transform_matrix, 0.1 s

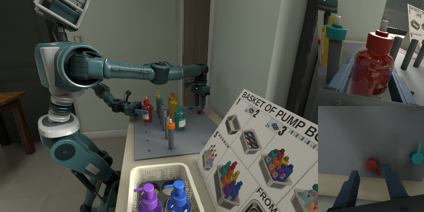R 628 -322 879, 0 0 -100, 15 99 0, 40. L 339 -227 895, 51 -86 0, -86 -51 0, 53. Base. Camera -114 -1010 1241, 52 78 -34, 82 -57 -4
right matrix: -0.989 0.147 -0.002 0.628 0.147 0.989 0.002 -0.322 0.002 0.001 -1.000 0.879; gripper: 0.040
left matrix: 0.002 -0.858 0.513 0.339 -0.002 -0.513 -0.858 -0.227 1.000 0.001 -0.003 0.895; gripper: 0.053
base: 0.000 0.000 0.000

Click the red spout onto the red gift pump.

right matrix: -0.992 0.130 -0.002 0.627 0.130 0.992 0.002 -0.322 0.002 0.001 -1.000 0.867
left matrix: 0.002 -0.858 0.513 0.339 -0.001 -0.513 -0.858 -0.227 1.000 0.001 -0.002 0.895; gripper: 0.043
